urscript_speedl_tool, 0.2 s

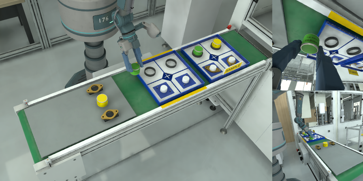R 58 946 916, 35 85 -38, 79 -5 61, 48. Camera 1030, 3 78 62, 100 -4 0

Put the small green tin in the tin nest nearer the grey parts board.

speedl(in_tool([-0.025, 0.173, 0.043, -0.04, 0.02, -0.10]), a=5)
rq_move(154)
